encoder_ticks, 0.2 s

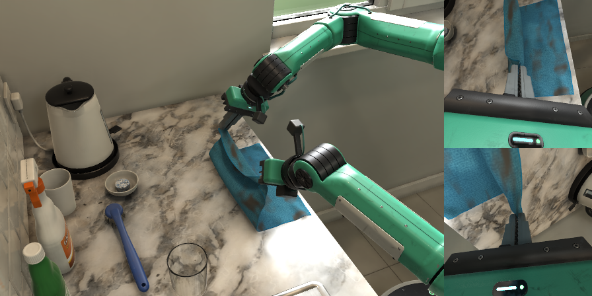R joints 65 73 -67 106 -129 80 -51, 614 -526 1020, 43 -34 -84, 89 0 46, 3. L joints 76 -2 -80 73 -101 51 -38, 613 -281 1032, 12 -69 -71, -92 20 -35, 3. Torso joints 683. Camera 964 336 1697, -28 -72 -63, -93 37 0
2790,2882,1282,3256,582,2956,1468,3,2914,2020,1139,2876,904,2631,1611,3,683

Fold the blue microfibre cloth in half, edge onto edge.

2770,2907,1279,3288,557,2921,1503,2,2906,2029,1134,2896,903,2622,1578,0,683
